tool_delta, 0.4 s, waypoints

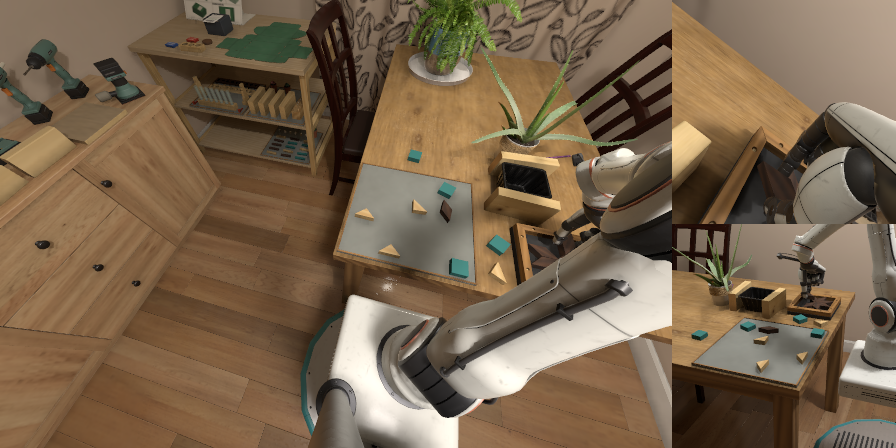R 671 595 304, -1 100 0, 97 1 -26, 13, tips 22 44 176, 22 93 177, 9 64 89, -15 61 79, -31 60 72. Base. Camera 669, 0 85 52, 100 0 0

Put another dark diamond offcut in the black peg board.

R501498507500500501487t502516495i503484495m500500501r500500500l501500500
